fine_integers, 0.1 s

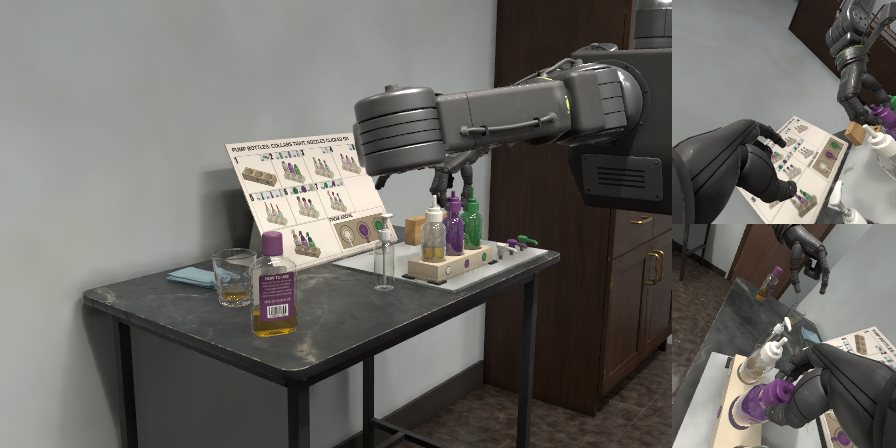R 442 -58 151, 0 3 -100, 49 87 2, 29, tips 12 17 105, 20 58 106, 5 59 106, -8 34 54, -18 34 48. L 474 140 222, 48 -43 -77, -57 52 -64, 25, tips 6 -21 104, 17 -79 105, 5 -37 53, -9 -36 47, -18 -35 42. Base. Camera -310 1153 397, 65 -73 -20, -75 -66 -1
44194,-5796,15139,-7860,-30327,-393,2861,1211,1712,10481,2011,5781,10584,501,5885,10567,-822,3410,5434,-1828,3359,4840,47444,14045,22199,-10995,24831,-8999,2454,592,-2080,10414,1741,-7852,10481,500,-3735,5259,-872,-3596,4707,-1753,-3498,4243,0,0,0

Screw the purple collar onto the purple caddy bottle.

44135,-5884,15090,-3557,-31083,-360,1358,1228,2058,10444,2002,5581,10471,504,5676,10478,-823,3412,5448,-1811,3361,4763,47453,14054,22192,-10998,24833,-9008,2460,601,-2091,10414,1745,-7842,10482,501,-3737,5253,-902,-3518,4679,-1794,-3498,4237,-4,7,1
